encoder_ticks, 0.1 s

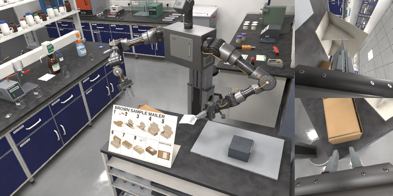R joints 77 43 -87 99 -58 10 54, 519 -161 1029, -2 57 -82, 100 3 0, 30. L joints -26 65 -33 125 43 -3 -56, 420 377 1044, 97 -24 -7, 5 -9 99, 0. Torso joints 873. Base. Camera 1415 1117 1995, -53 -65 -54, -73 68 -9
2923,2532,1053,3179,1394,2165,2667,30,1747,2784,1670,3475,2542,2009,1410,0,873,0,0,2048

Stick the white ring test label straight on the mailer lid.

2923,2532,1053,3179,1394,2165,2666,30,1815,2704,1639,3504,2489,1953,1327,1,874,0,0,2048
